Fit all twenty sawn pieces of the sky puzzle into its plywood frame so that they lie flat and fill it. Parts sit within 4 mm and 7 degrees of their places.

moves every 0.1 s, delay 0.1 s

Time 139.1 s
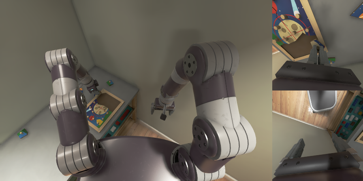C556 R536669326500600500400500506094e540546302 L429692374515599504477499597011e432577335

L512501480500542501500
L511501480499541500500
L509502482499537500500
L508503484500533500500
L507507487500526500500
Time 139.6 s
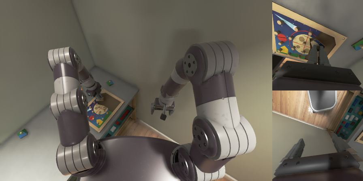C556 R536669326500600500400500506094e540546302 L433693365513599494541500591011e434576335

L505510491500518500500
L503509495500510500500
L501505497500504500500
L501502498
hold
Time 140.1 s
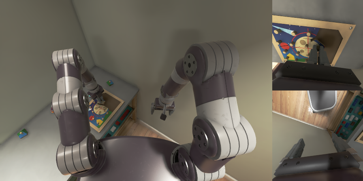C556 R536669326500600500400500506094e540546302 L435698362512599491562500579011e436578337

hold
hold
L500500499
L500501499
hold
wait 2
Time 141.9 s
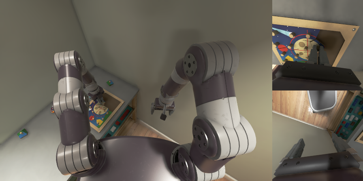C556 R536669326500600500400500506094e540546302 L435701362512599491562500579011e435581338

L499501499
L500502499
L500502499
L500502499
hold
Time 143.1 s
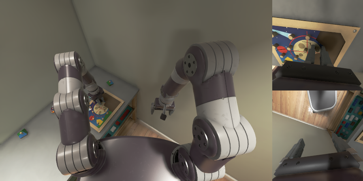C556 R536669326500600500400500506094e540546302 L435702362512599491562500579021e435582338

L500496498
L498491498
L493484498500498501500
L483482496500493501503
L470486494500487502500
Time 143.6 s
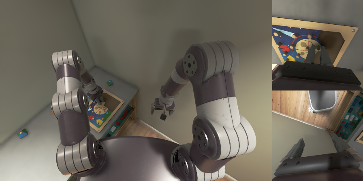C556 R536669326500600500400500506094e540546302 L433698361512599491561500579021e434579337

L456491493499482502511
L444493492499477503500
L437494491499474503512
L435494490499474504500
L434496489499473504511
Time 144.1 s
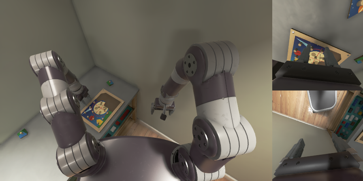C556 R536669326500600500400500506094e540546302 L408693358511599494529502596047e419577330

L434499489500473505500
L435502490500474505500
L435504490500474505500
L439505491501475505500
L444505492501477505500
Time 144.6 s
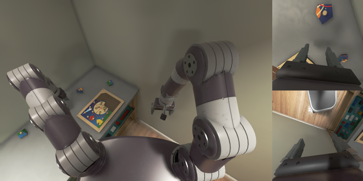C556 R536669326500600500400500506094e541546303 L369694353506600498475503597058e398587319

L455505493501482505500
L467506494501487504500
L480507496500491503500
L490507498500495502500
L496504500
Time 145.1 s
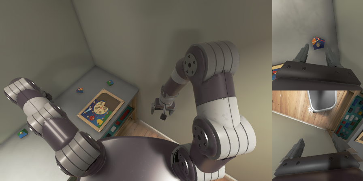C556 R536669326500600500400500506094e541546303 L351698350501600500450501587058e393598315

hold
hold
hold
L501500499500500500490
L501502498
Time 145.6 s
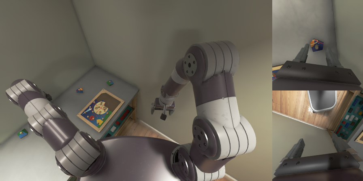C556 R536669326500600500400500506094e541546303 L350699350500600500449500586054e393599315

L502503498500500500491
L502504498
L502504498501500500490
L502504499
L502504499500500500500
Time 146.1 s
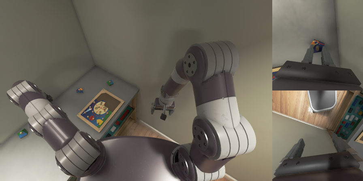C556 R536669326500600500400500506094e541546303 L350701349500600501449500586029e392600315

L501504499
L500503499
hold
hold
L501498499500500500471
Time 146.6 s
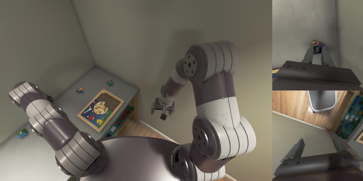C556 R536669326500600500400500506094e541546303 L350703349500600500449500586029e392602315

hold
hold
hold
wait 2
L502495499
L503491499
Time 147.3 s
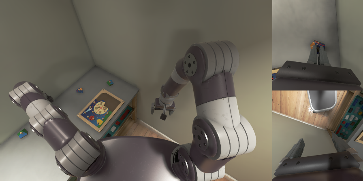C556 R536669326500600500400500506094e541546303 L350703349500600500449500586011e392602315

L507483501500496501500
L515477503500492500500
L529477507500485500500
L542482511500477500500
L554487514500470499500
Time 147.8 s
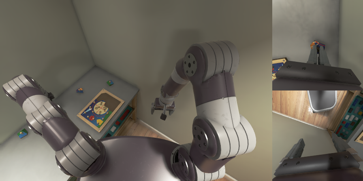C556 R536669326500600500400500506094e541546303 L357695351499600501439499579011e396590317

L562490516500466499500
L566492517500464499500
L565495517500464499500
L566499517500463499500
L565502517501463499500
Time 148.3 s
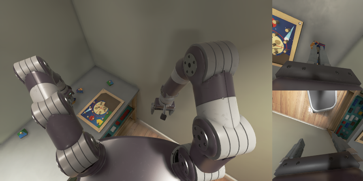C556 R536669326500600500400500506094e540546303 L388690360499600500404499529011e413577326

L564504517501464499500
L561505515501466499500
L555506513500470499500
L545506511501475499500
L532509508501482499500
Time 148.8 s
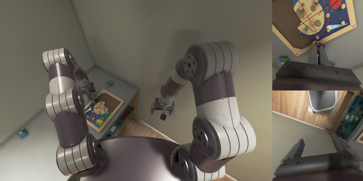C556 R536669326500600500400500506094e540546302 L421693369498600500406498466011e432576334

L521512505501488499500
L511510502500494499500
L505506501
L502502500500499500500
hold
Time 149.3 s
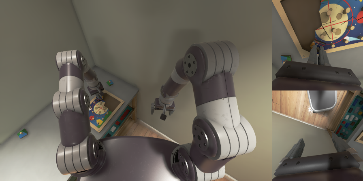C556 R536669326500600500400500506094e540546302 L431698372499600500415500448011e438580337

hold
hold
L500500499
L500501499
L500501499
hold
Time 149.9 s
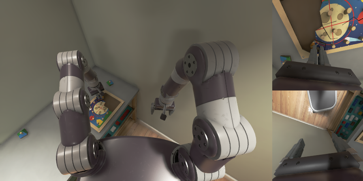C556 R536669326500600500400500506094e540546302 L431699372499600500415499447011e438581338

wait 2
L501499499
L501501500501501500500
L501502500
L500502500
L500502499500500500500
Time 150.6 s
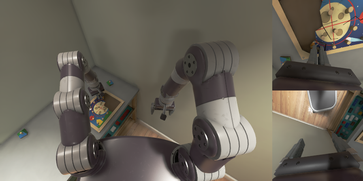C556 R536669326500600500400500506094e540546302 L431700372499600501415500448011e438582338

L500502499
L500502498
L499502497
L498502497
L498502498
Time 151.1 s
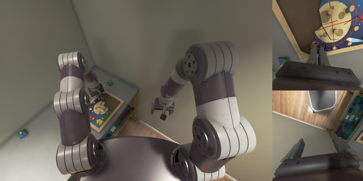C556 R536669326500600500400500506094e540546302 L430702371499600500415500448011e438583338

L499502498
L499502498
hold
L500503498
hold
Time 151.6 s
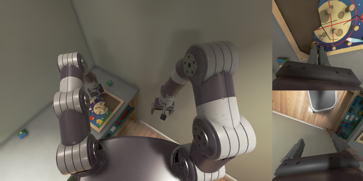C556 R536669326500600500400500506094e540546303 L430702372499600501415500448011e437584339

L500502498
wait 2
L500499499500500500514
L500499499500500500510
L500499500
hold
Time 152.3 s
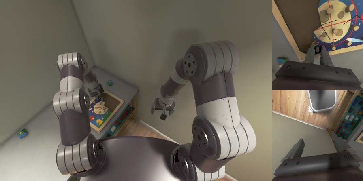C556 R536669326500600500400500506094e540546302 L430702371500600501415500448021e437584338

L501497499
L500495498
L499490495
L497482491
L493480483500500500504
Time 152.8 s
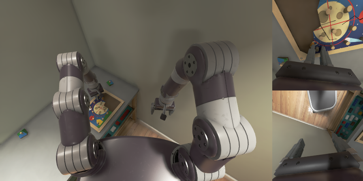C556 R536669326500600500400500506094e540546302 L429699370499600501415500448021e437579337

L487487470
L480493455499499500512
L475496445
L473496439499499500512
L472495436
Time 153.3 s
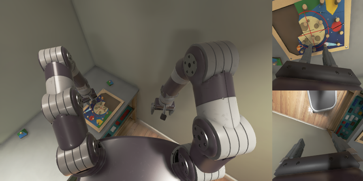C556 R536669326500600500400500506094e540546302 L421694352500600501415500447037e429571330

L472494435500499500509
L472494436
L473494436499499500500
L472494437
L471495437
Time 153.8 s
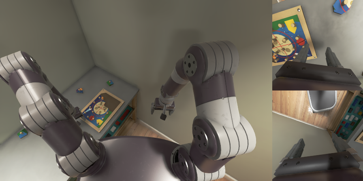C556 R536669326500600500400500506094e540546303 L405692315500600501416501446058e406564307

L473497437499499501500
L473499437
L473500437499499500500
L473502437499499500500
L472504438499499501500
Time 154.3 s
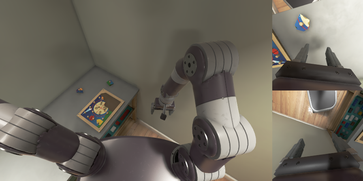C556 R536669327500600500400500506094e541546303 L390691281501600501416501445058e392564276

Re500500501 L476503447499499501500e497506453
L484501464e500505469
Re499499501 L487499477e496501480
L487498481
L488500480
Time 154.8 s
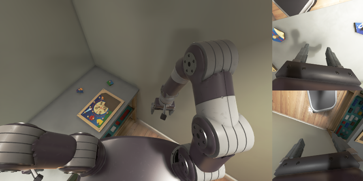C556 R536670327500600500400500506094e540547304 L380694260500600500417500444058e388567259

L489499480
L490499480500499500500
L492500482
L494500485
L494500487
